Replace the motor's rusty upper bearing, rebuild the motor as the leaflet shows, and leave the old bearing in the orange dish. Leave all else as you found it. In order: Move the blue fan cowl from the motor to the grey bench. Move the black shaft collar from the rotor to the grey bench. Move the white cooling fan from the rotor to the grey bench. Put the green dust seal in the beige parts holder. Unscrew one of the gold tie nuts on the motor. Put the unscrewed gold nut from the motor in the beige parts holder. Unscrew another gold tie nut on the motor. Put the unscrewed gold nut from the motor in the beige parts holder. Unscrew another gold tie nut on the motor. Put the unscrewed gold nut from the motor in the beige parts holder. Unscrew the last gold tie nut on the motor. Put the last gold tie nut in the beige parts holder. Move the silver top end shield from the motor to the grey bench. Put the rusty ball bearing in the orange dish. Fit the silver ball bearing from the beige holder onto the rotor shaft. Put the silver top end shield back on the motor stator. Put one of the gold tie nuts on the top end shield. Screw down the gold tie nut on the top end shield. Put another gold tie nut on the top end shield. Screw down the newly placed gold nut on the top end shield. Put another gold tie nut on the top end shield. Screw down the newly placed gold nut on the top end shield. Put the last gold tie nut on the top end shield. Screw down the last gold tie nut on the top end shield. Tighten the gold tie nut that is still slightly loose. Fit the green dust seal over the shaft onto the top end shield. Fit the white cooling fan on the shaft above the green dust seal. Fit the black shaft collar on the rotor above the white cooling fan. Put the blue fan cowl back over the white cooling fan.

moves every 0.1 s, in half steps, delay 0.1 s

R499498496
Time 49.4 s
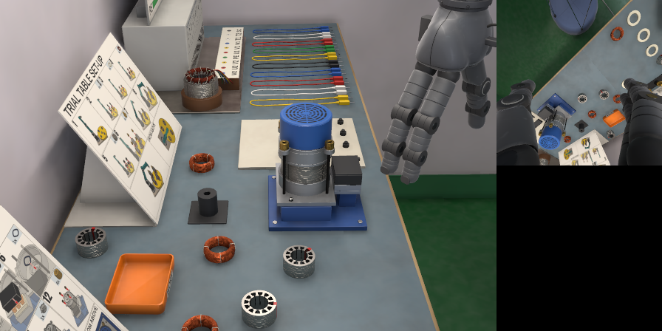C532 R562592420499600500424500435152t500408677i515590678m485590678e651484482

B502497504
B509490514
B517481527
B525473538
B532466549
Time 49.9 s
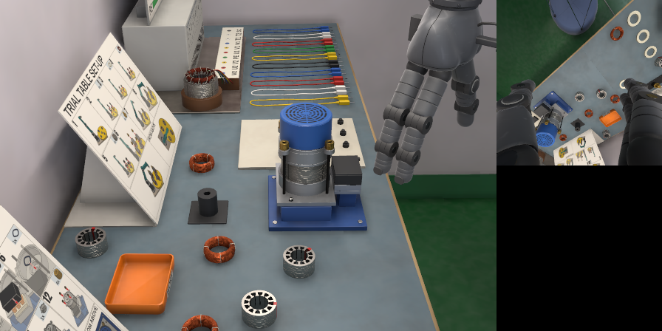C532 R557592421500600500429500429152t500408677i515590678m485590678e641484491

B537460557
R501498496 B541456562
B542455564
B541457563
B539460558
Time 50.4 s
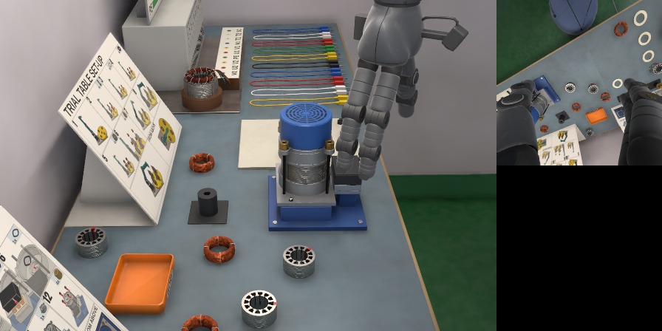C532 R541592426500600499448499415152t500408677i515590678m485590678e607484512

B535463552
B527470542
B519478530
B511488517
hold
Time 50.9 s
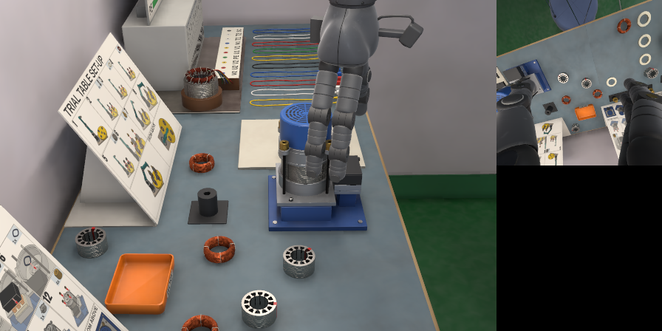C532 R531592427500600500460499408152t500408677i515590678m485590678e584484520

hold
hold
hold
hold
hold
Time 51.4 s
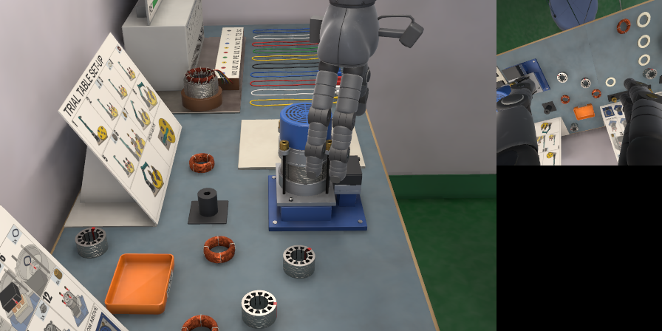C532 R531592426500600500460499408152t500408677i515590678m485590678e584484521

hold
hold
R501498496
hold
hold
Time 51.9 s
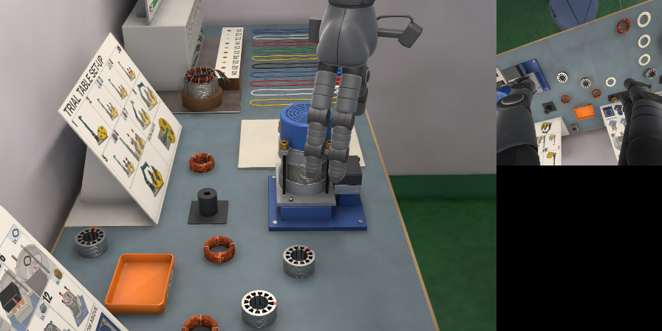C532 R531592426500600500460500408152t500408677i515590678m485590678e584484521

hold
hold
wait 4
R501500509500498500500t500507500i500493500m500493500
R502504526500496500500t500512500i500488500m500488500
R502508553500494500500t500511500i500489500m500489500
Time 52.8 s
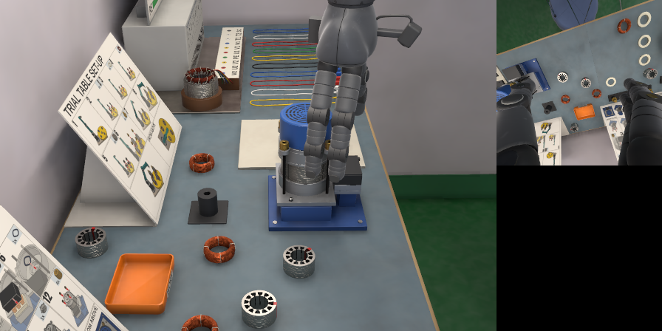C532 R531592428500600500461500408150t500413677i515586679m485586679e585485524

R501512576500490500500t500509499i500490499m500490499
R501514589500488500500t500507499i500496499m500496499e541514563
R502516597502488501500t500506500i500496500m500496500e559494553
R502514597502486501500t500499501i500497501m500497501e568484545
R500512597502486501500t500510503i500486502m500486502e558498548
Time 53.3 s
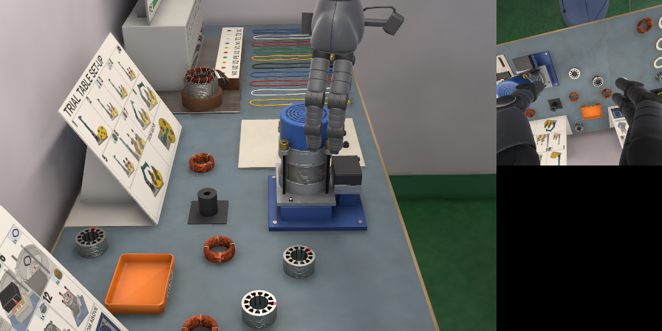C532 R531597452500600499471499404125t500426677i515574678m485574678e599486539

R500514597502488501500t500502500i500498500m500498500e547514555
R500516599502488501500t500506500i500496500m500496500e545520555
R500516599502488501500t500518500i500488500m500488500e546520553
R500514597502488501500t500498499i500503499m500503499e545522548
R500514597503486499500e542522545
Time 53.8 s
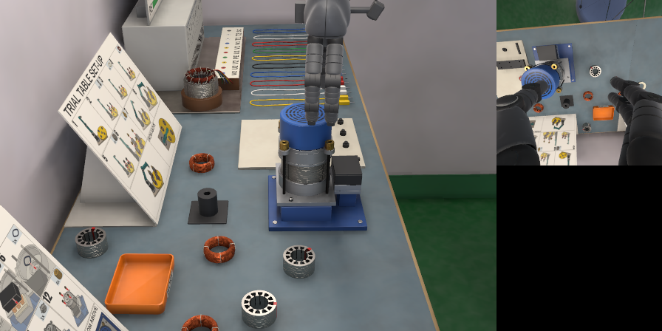C532 R531602481500600499484499401099t500439678i515561679m485561679e613490554

R502514593503488499500e540522540
R501512580502490501500e533520534
R501510563504492501500e525516527
R501506542504494501500e515510518
R501502523
